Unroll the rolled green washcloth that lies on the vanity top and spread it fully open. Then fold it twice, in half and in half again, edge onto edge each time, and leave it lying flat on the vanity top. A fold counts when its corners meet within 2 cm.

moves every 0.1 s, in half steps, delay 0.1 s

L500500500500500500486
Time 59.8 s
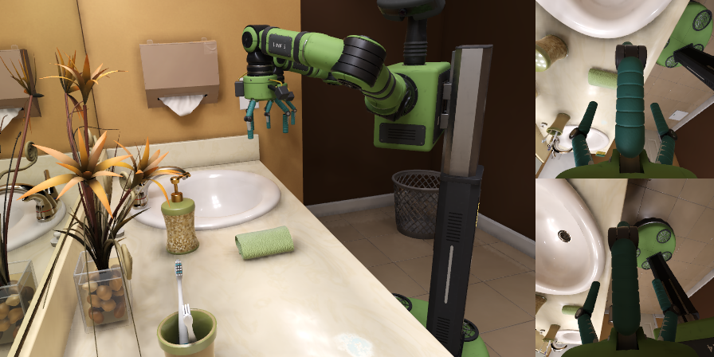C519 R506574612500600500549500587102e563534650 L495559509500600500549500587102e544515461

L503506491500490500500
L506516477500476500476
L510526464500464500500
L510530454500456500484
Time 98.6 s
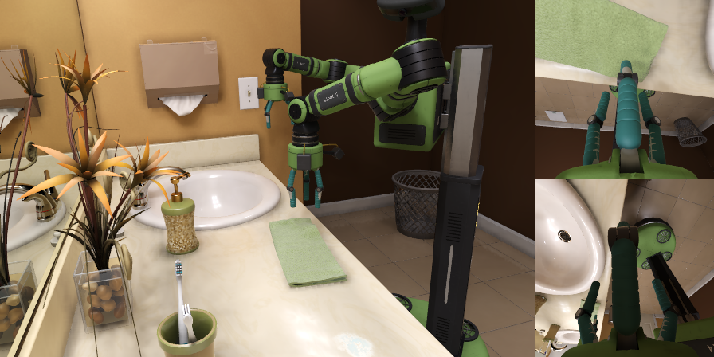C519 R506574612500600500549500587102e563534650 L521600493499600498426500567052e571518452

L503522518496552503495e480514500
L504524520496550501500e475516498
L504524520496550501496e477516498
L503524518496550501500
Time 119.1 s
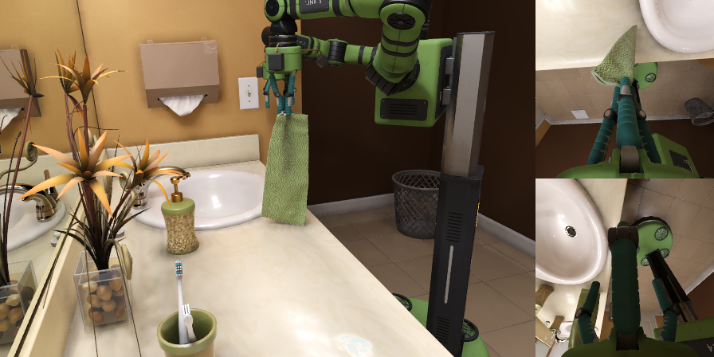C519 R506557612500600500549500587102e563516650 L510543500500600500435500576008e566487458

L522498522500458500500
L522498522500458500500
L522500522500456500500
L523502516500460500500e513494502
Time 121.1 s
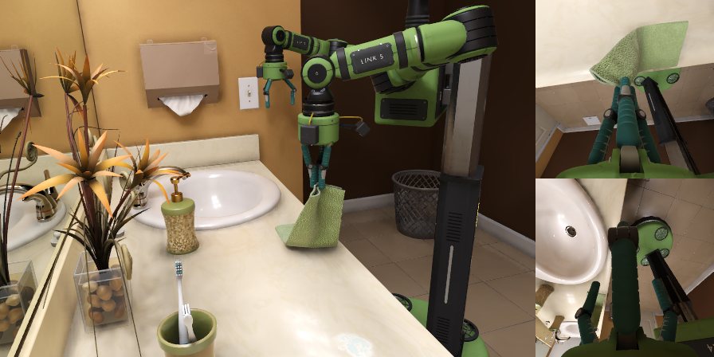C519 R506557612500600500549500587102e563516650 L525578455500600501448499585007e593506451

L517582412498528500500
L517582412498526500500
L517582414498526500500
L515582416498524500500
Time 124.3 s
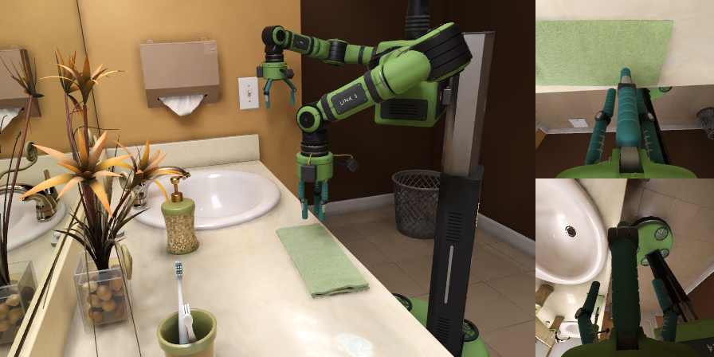C519 R506557612500600500549500587102e563516650 L525604482500600500435500576028e574514448

L506566554
L503560528502498500496
L502544510502498500500
L500526502502496500495
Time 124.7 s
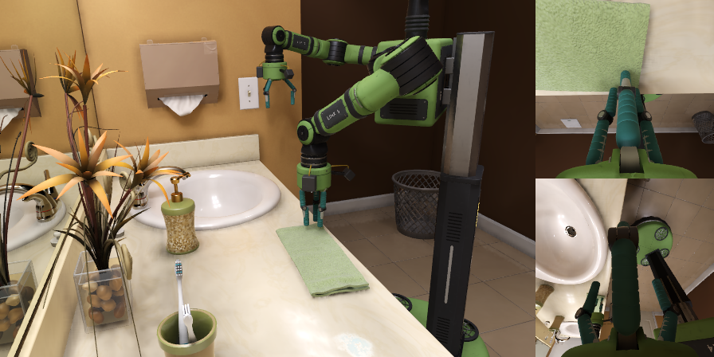C519 R506557612500600500549500587102e563516650 L526614491500600500433500574024e564518449

hold
L502506500500496500494
L502506500500496500500
L500506498500494500494
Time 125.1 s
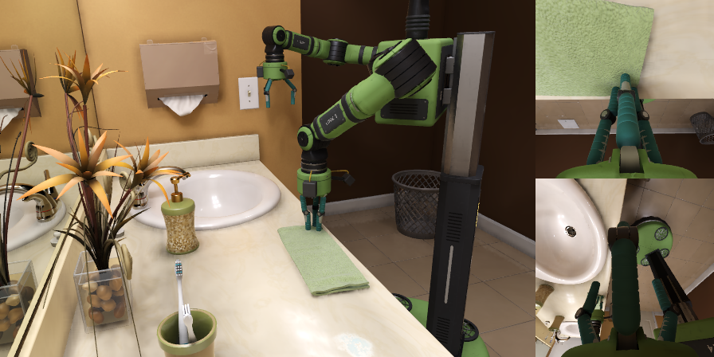C519 R506557613500600500549500587102e563516650 L526615492500600500431500573015e564518449

hold
L500506498500494500497
hold
L500508498500496498500
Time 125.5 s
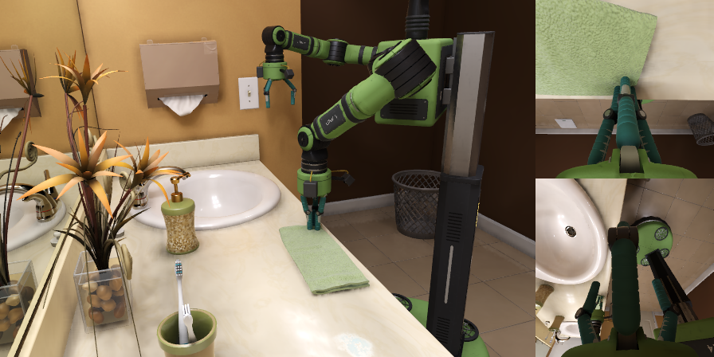C519 R506557612500600500549500587102e563516650 L526616492499600500429499571008e564518449

L500508498500496498500
L500508498500496498500
L500508498500494500500
hold
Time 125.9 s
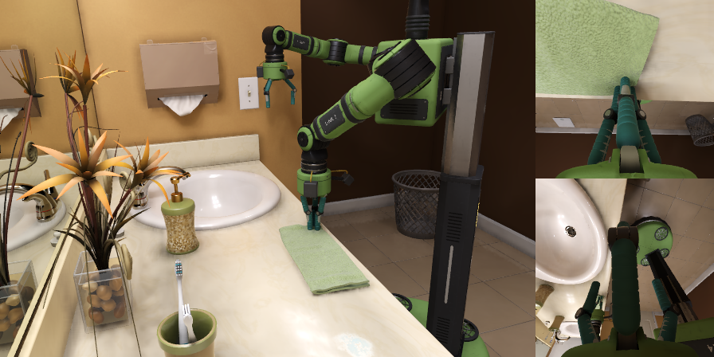C519 R506557613500600500549500587102e563516650 L526616492500600500428500569008e563518449

hold
hold
hold
L489482494500504498500
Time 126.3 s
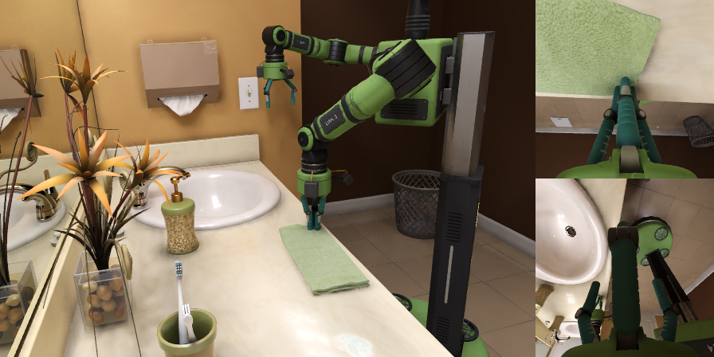C519 R506557612500600500549500587102e563516650 L526616492499600500427500568008e563518449

L476456492500510498500e518496497
L459434489500514500500e524494496
L449424489500514500500
L443426488
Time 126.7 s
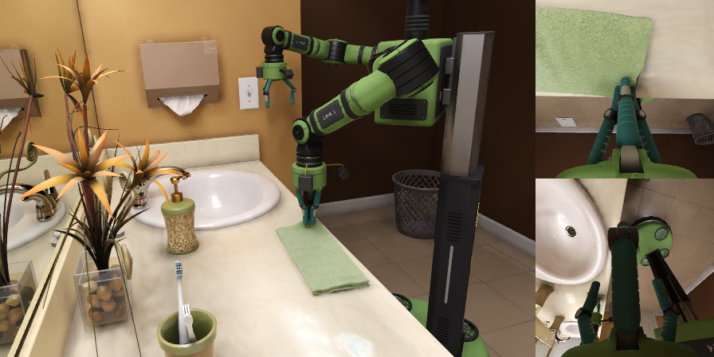C519 R506557612500600500549500587102e563516650 L521608490500600500431500572007e566518448

L439434487
L452454490
L471474495
hold
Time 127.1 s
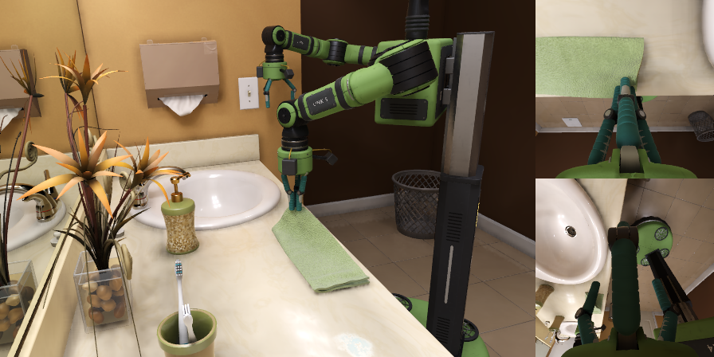C519 R506557612500600500549500587102e563516650 L513600489500600500432500574007e565518449

hold
hold
hold
hold
L462492493
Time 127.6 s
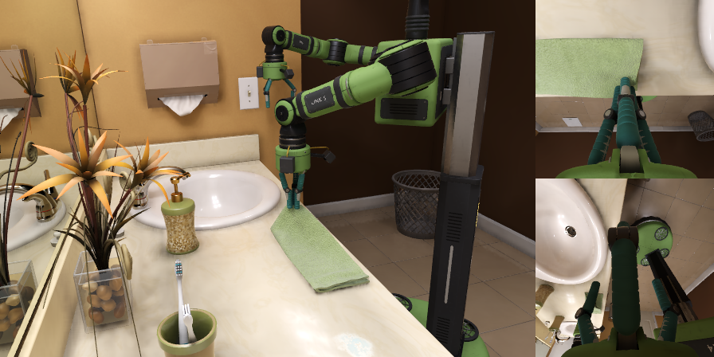C519 R506557612500600500549500587102e563516650 L513599489500600500432500574007e565518449

L426484485
L392486477
L379496473
L380518475
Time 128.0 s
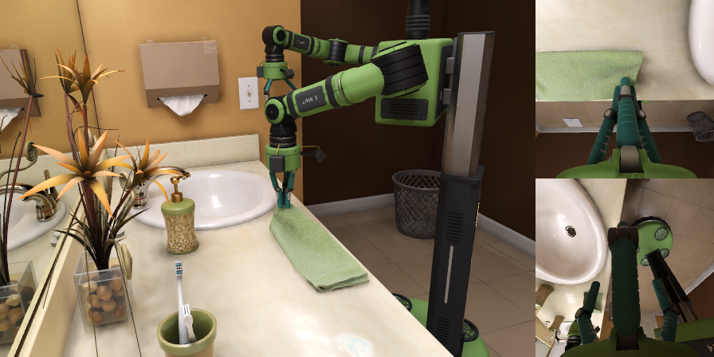C519 R506557612500600500549500587102e563516650 L503597486500600500432500574007e557520450

L386538476
L403556481
L422566484
L439574487
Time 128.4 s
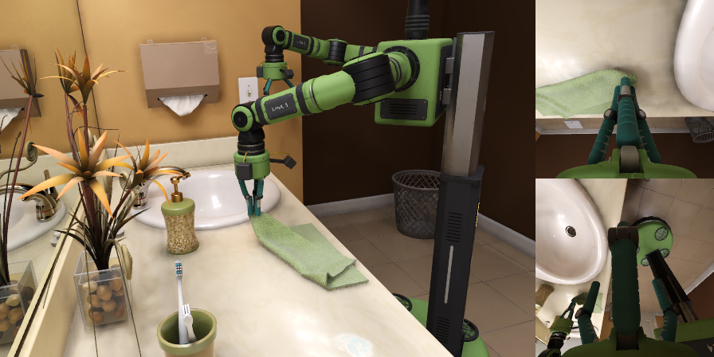C519 R506557612500600500549500587102e563516650 L485603483501600500432500574007e544524455

L453572488500500502510
L470554491
L483528495500500502522
L493508497
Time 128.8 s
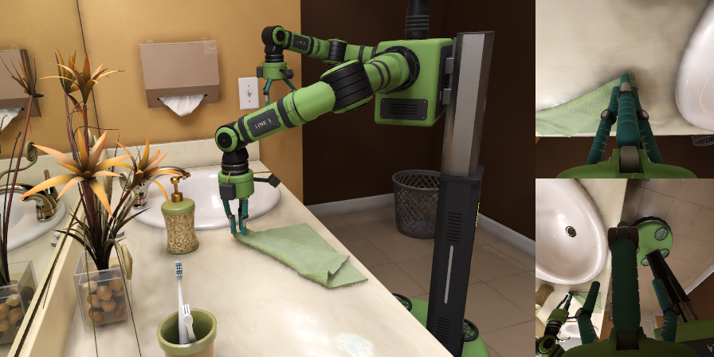C519 R506557612500600500549500587102e563516650 L478613481500600501432500574020e537527459

L500492498498500502517
L509460496498502500500
L523428490500504500507
L553424476500508500500e570474461
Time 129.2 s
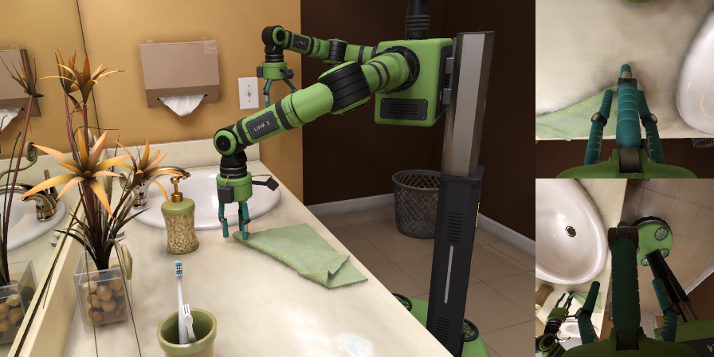C519 R506557612500600500549500587102e563516650 L478611481500600500433500574047e539526458

L587438462500514500505e593470455
L615462449500518500500e615470453
L628474442500520500506e630468456
L634482441500520498500
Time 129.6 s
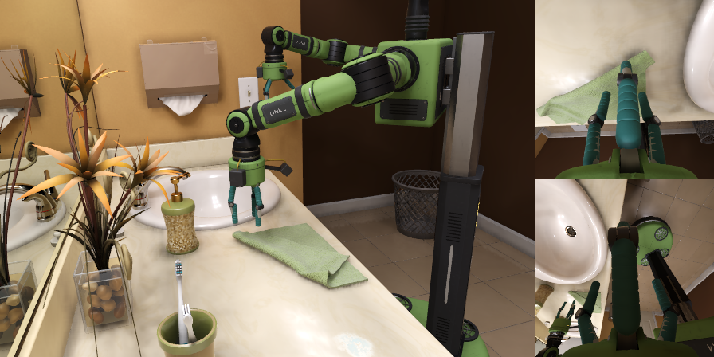C519 R506557612500600500549500587102e563516650 L491601475499600500438500578057e555521451

L636482441502520498505
L636484443502520498500
L638482441502522498506
L636482441500522500500e646464510
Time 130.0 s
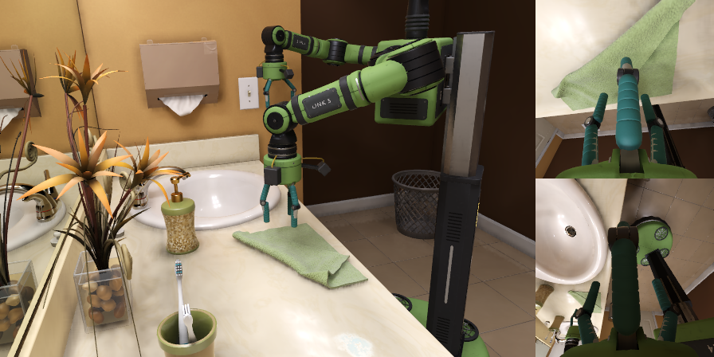C519 R506557612500600500549500587102e563516650 L511598466500600500447500585067e577515448

L630482442500520500500e640468520
L596488458500514500500e599482519
hold
hold
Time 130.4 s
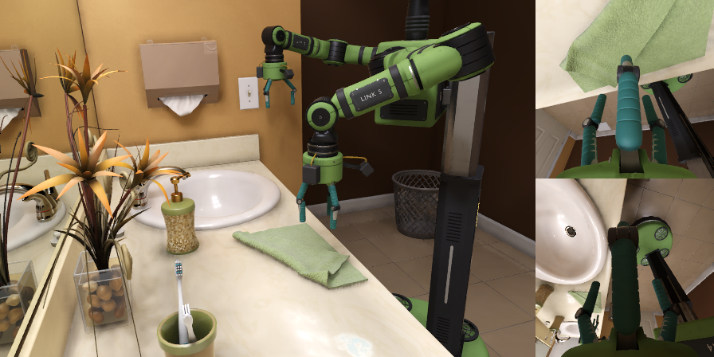C519 R506557612500600500549500587102e563516650 L530596458499600500456499590070e595511450

hold
L500500500500500498500
hold
L502500500500502500492
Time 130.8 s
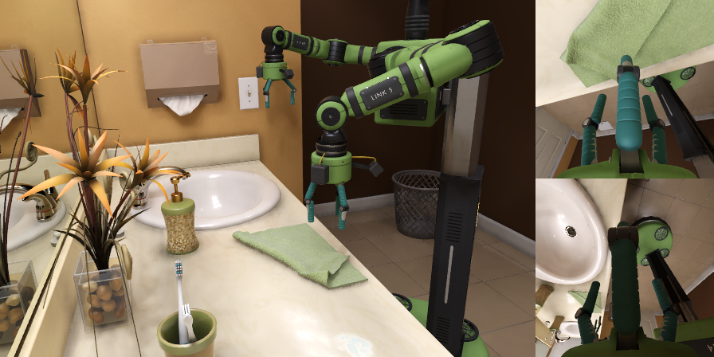C519 R506557612500600500549500587102e563516650 L531596458500600500456500590070e595511451

L503508495500516500500
L503518491500530500489
L504526487500544500500
L503530485500548500491
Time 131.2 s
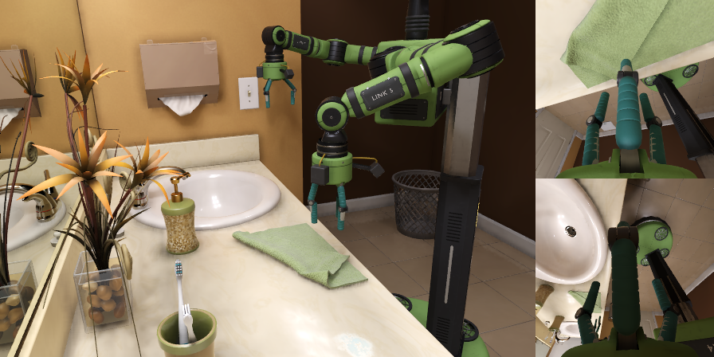C519 R506557612500600500549500587102e563516650 L532597457500600500464500593054e595511450

L503530485500552500500
L505530485500552500492e495512497
L506530487500552500500e495516497
L506530487500552500491
